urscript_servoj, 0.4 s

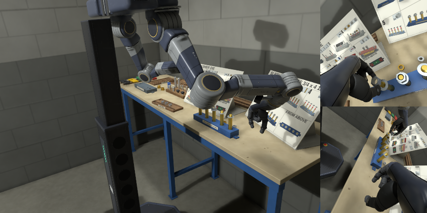R joints 84 50 -80 67 86 -90 -102, 376 -406 143, 0 0 -100, 14 99 0, 23, tips 16 20 124, 15 73 125, 7 43 74, -10 41 66, -22 39 60. L joints 12 28 -75 91 -9 -88 73, 440 -11 155, 0 0 -100, -99 -17 0, 10, tips 15 -30 124, 15 -65 125, 7 -44 68, -10 -41 60, -22 -41 55. Torso joints 809. Base. Camera -357 -979 595, 43 83 -35, 87 -48 -8
servoj([1.4698, 0.8799, -1.3937, 1.1739, 1.4993, -1.5752, -1.7866]) # right
rq_move(193) # right
set_thumb([0.016, 0.020, 0.124]) # right
set_index([0.015, 0.073, 0.125]) # right
set_middle([0.007, 0.043, 0.074]) # right
set_ring([-0.010, 0.041, 0.066]) # right
set_little([-0.022, 0.039, 0.060]) # right
servoj([0.2102, 0.4846, -1.3082, 1.5965, -0.1525, -1.5299, 1.2740]) # left
rq_move(229) # left
set_thumb([0.015, -0.030, 0.124]) # left
set_index([0.015, -0.065, 0.125]) # left
set_middle([0.007, -0.044, 0.068]) # left
set_ring([-0.010, -0.041, 0.060]) # left
set_little([-0.022, -0.041, 0.055]) # left
set_torso([0.809])
set_base([0.000, 0.000, 0.0000])

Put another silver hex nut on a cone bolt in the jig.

rq_move(194) # right
set_little([-0.021, 0.039, 0.060]) # right
servoj([0.2239, 0.4632, -1.3209, 1.5752, -0.1718, -1.4983, 1.2795]) # left
rq_move(255) # left
set_thumb([0.015, -0.033, 0.123]) # left
set_index([0.015, -0.062, 0.124]) # left
set_middle([0.007, -0.044, 0.067]) # left
set_ring([-0.010, -0.041, 0.061]) # left
set_little([-0.021, -0.041, 0.055]) # left
